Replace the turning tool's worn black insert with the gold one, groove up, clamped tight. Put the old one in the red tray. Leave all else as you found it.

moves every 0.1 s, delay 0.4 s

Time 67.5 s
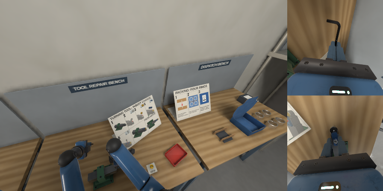C538 R465694315500600500514500401021e525649263 L409683342494573568493432573006e452660235

R501500500500559500500
R500500500500559500500
R500500500500559500500
R500499500501559500500
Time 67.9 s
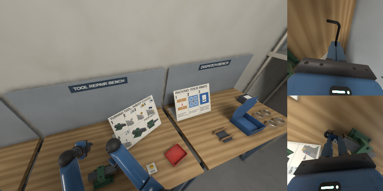C538 R465694315501600500424500436021e524648264 L409683342494573568493432573006e452660235

R500500499501559500500
R500500499500559501500
R500500500500559501500
R500499500500559500500
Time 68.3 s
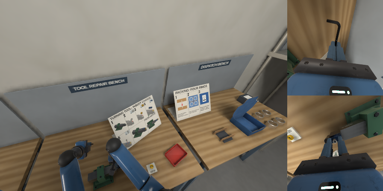C538 R465694315501600499400501508021e524648264 L409683342494573568493432573006e452660235

R500500500500559500500
R500500500500555500500
R500500500500534500500
hold
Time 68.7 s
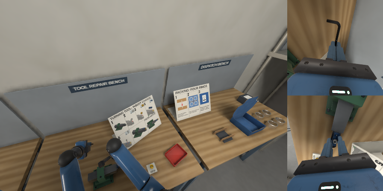C538 R465694315500600500445500583021e525649264 L409683342494573568493432573006e452660235

hold
R500499500500500500500
hold
R500500500500500500489
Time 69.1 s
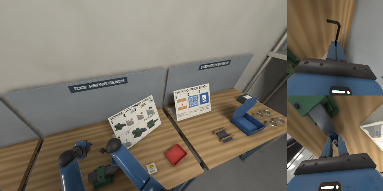C538 R465694315500600500505500600021e525649264 L409683342494573568493432573006e452660235

hold
hold
hold
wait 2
R501499500500496500497
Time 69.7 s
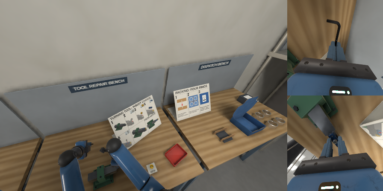C538 R465694315500600500505500600018e525649264 L409683342494573568493432573006e452660235

R501499500500477500500
R501499500500457500500
R500499500500448500500
R500499500500446500500
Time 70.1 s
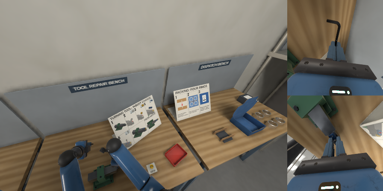C538 R465694315500600500503500600012e525649264 L409683342494573568493432573006e452660235

R500499500500445500500
R500499501500445500500
R500499501500445500500
R500499501500446500500
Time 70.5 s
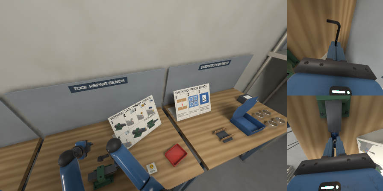C538 R465694315500600499436501577012e525649264 L409683342494573568493432573006e452660236

R500499501500446500500
R500499501500445500500
R499499501500445501500
R499499501500446501500
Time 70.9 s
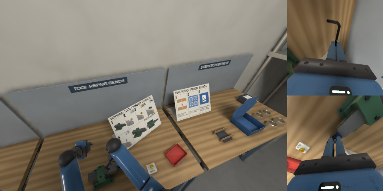C538 R465694315501600499400501494012e525648264 L409683342494573568493432573006e452660236

R499499501500446500500
R499499501501446500500
R499499501501445501500
R499499500500445500500
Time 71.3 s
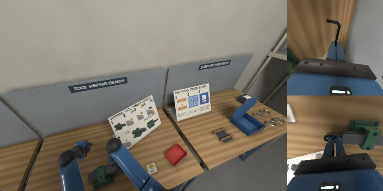C538 R465694315501600499437500422012e524649264 L409683342494573568493432573006e452660235

R499499500500446500500
R499499500500446500500
R499499500500445501500
R499499500500445501500
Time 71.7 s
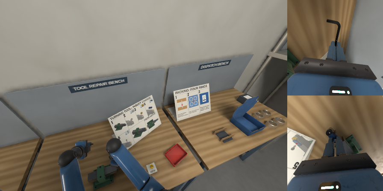C538 R465694315501600500515500401012e525649264 L409683342494573568493432573006e452660235

R499499500500446500500
R499499500500446500500
R499499500500446500500
R499499500500445500500
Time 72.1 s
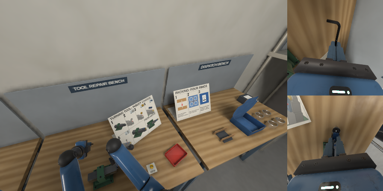C538 R465694315500600500583500444012e525649263 L409683342494573568493432573006e452660235

R499499500500445501500
R499499500500450501500
R500499500500469500500
R500499500500489500500
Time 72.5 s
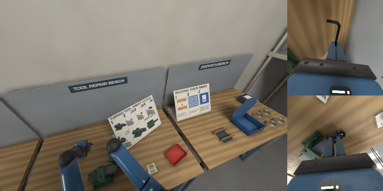C538 R465694315501600500599499513012e525649264 L409683342494573568493432573006e452660235

hold
hold
R500499500500500500509
hold
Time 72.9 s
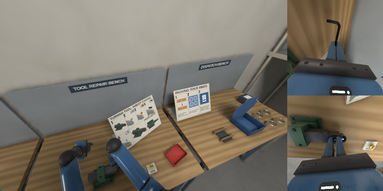C538 R465694315500600500582500558012e525649263 L409683342494573568493432573006e452660235

hold
R500500499
R500500499500504500500
R500500500500523500500
R500500500500544500500
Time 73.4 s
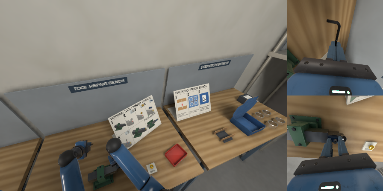C538 R465693315500600500581500558021e525649264 L409683342494573568493432573006e452660235

R500500500500553500500
R501500499500555500500
R501500500500555500500
R500500500500555500500
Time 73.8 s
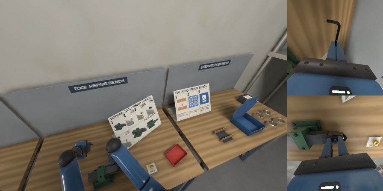C538 R465693315500600500599500517021e525649264 L409683342494573568493432573006e452660235

R500499500500555500500
R500499500500555500500
R500500500500554500500
R500500500500555500500
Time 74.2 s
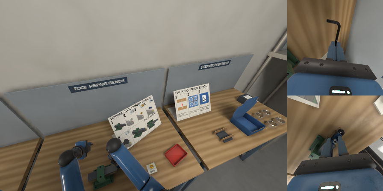C538 R465694315500600500585500447021e525649264 L409683342494573568493432573006e452660235

R500500499500555500500
R500500499500555500500
R500500500500555500500
R500499500500555500500
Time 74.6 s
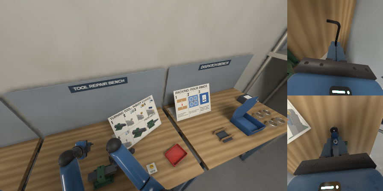C538 R465694315500600500517500402021e525649264 L409683342494573568493432573006e452660235

R500499500500554500500
R500500500500554500500
R500500500500555500500
R500500500500555500500
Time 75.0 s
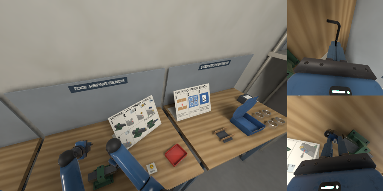C538 R465693315500600500439500421021e525649264 L409683342494573568493432573006e452660235

R501500499500555500500
R501500499500555500500
R500499500500555501500
R500499500500555501500
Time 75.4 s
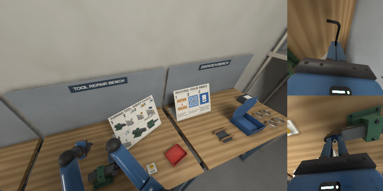C538 R465694315501600500400501492021e524648264 L409683342494573568493432573006e452660235

R500500500500555500500
R500500500500555500500
R500500500500554500500
R500500500500551500500
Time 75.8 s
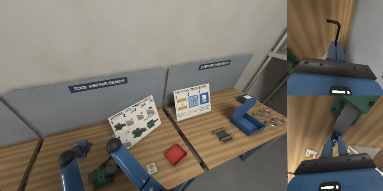C538 R465693315500600500427500569021e525649264 L409683342494573568493432573006e452660235

R500499500500532500500
R500499500500511500500
hold
hold
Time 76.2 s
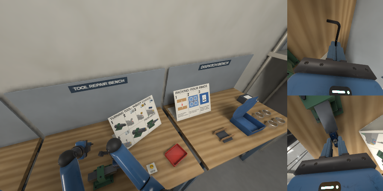C538 R465694315500600500500500600021e525649264 L409683342494573568493432573006e452660235

R500500500500500500489
hold
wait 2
R500500500500496500500
R500500500500477500500
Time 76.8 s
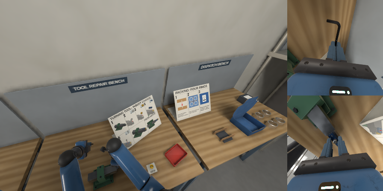C538 R465694315500600500510500600021e525649264 L409683342494573568493432573006e452660235

R500500500500458500497
R500500500500450500500
R500500500500448500500
R500500500500447500500
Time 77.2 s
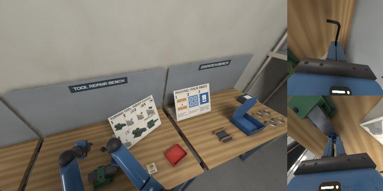C538 R465694315500600499503501600013e525649264 L409683342494573568493432573006e452660235

R500499500500447500500
R500499501500447500500
R500499501500448501500
R500499501500448501500
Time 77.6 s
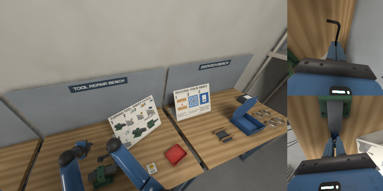C538 R465693315500600499433501574012e525648264 L409683342494573568493432573006e452660236

R500499501500448500500
R499499501500448500500
R499499500500447500500
R499499500500447500500
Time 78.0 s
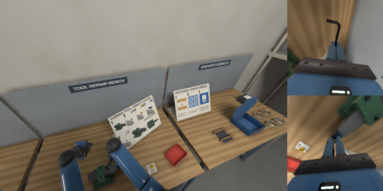C538 R465693315500600499400500504012e525649264 L409683342494573568493432573006e452660235

R499499500500448500500
R499499500500448501500
R499499500500447501500
R500500500500447500500
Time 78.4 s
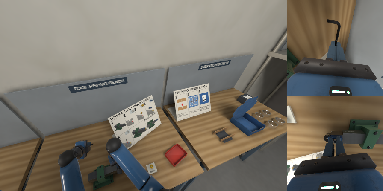C538 R465693315501600499435500424012e524648264 L409683342494573568493432573006e452660235

R500500500500451500500
R500500500500470500500
hold
hold
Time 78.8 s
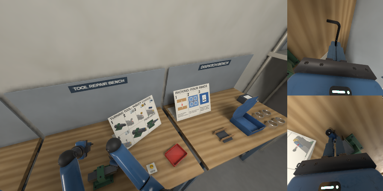C538 R465693315501600500499500400012e524648264 L409683342494573568493432573006e452660235

R499500500500500500500
hold
R500499500500500501517
hold
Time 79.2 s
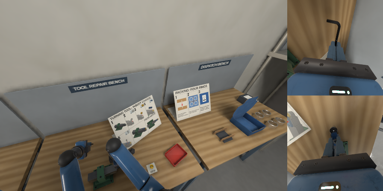C538 R465693315501600500535499406012e524648264 L409683342494573568493432573006e452660235

hold
hold
hold
R500500500
R500501500
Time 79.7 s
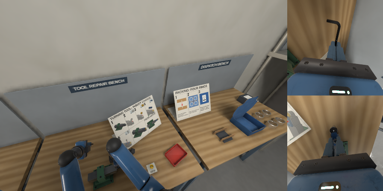C538 R465693315500600500535500406019e525649264 L409683342494573568493432573006e452660235

R500506500
R500511499
R500509499
hold
hold
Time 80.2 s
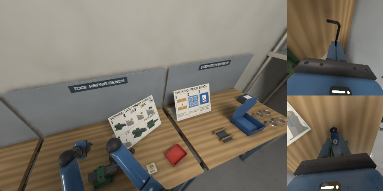C538 R465694315500600500535500406029e525649264 L409683342494573568493432573006e452660235

hold
hold
hold
hold
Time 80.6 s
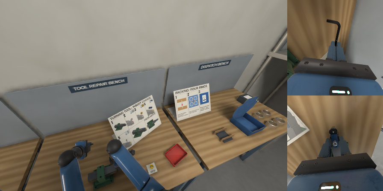C538 R465697315500600500535500406029e525649263 L409683342494573568493432573006e452660235

R500499500500501500484
hold
hold
R500500500
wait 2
R500497500
R500491500500500500494
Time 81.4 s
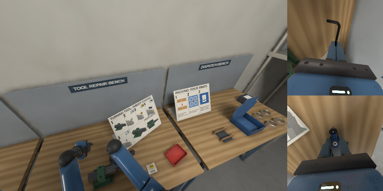C538 R465697315500600500534500406021e525649263 L409683342494573568493432573006e452660235

R504489494
R512493483
R519501471
R523508461
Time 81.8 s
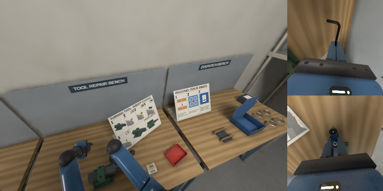C538 R465696315500600500534500406018e525649263 L409683342494573568493432573006e452660235

R517520461
R503534471
R494538483
R495532493
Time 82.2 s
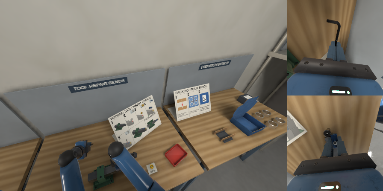C538 R473695303500600500534500406018e533654255 L409683342494573568493432573006e452660235

R498523499
R499515500
R500508500
hold
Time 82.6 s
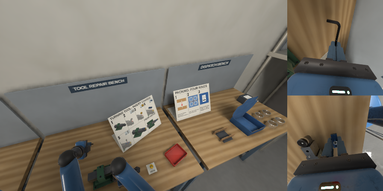C538 R473708295501600500534499406018e537656250 L409683342494573568493432573006e452660236

hold
R500500500
hold
R500500500500500500520
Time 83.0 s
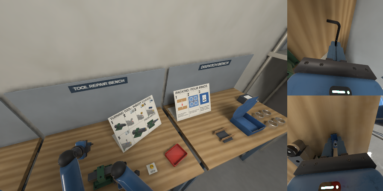C538 R472714295500600500534499406018e538656249 L409683342494573568493432573006e452660235

hold
hold
hold
hold
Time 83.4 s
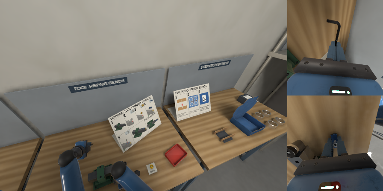C538 R472714295500600500534500406018e538656249 L409683342494573568493432573006e452660235

hold
hold
hold
R500492500
R500480500
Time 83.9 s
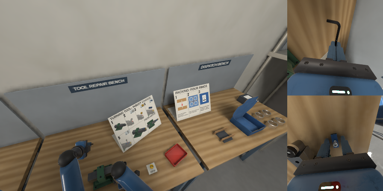C538 R472714295500600500534500406038e538656249 L409683342494573568493432573006e452660235

R500467502499509501500
R500459505496523504500
R499462509492536506500
R499475510489544506500
R500486511488547505500
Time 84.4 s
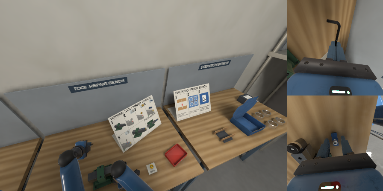C538 R472708295500600499532500405038e537656250 L409683342494573568493432573006e452660235

R499493512486548504500
R499496512485548504500
R499498511484548503500
R499499510482547502500
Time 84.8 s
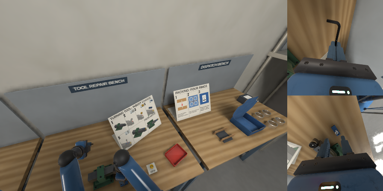C538 R472695299489599490477488403038e537655254 L409683342494573568493432573006e452660235

R498498511480546502500
R499498512479546502500
R499498512478545501500
R499498511476544500500
